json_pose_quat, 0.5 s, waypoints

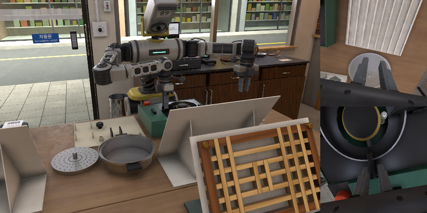R 329 -42 98, 0 0 -100, 100 0 0, 18. L 432 334 174, -1 0 -100, 1 100 0, 24. Base. Camera 1477 -443 564, -89 29 -36, 31 95 -1
{"right": {"position": [0.329, -0.042, 0.098], "rotation": [0.001, -0.709, -0.706, -0.001], "gripper": 0.018}, "left": {"position": [0.432, 0.334, 0.174], "rotation": [0.003, -0.007, -1.000, -0.001], "gripper": 0.024}, "base": [0.000, 0.000, 0.000]}

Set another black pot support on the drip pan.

{"right": {"position": [0.331, -0.043, 0.119], "rotation": [0.001, -0.705, -0.709, -0.001]}, "left": {"position": [0.432, 0.333, 0.174]}}
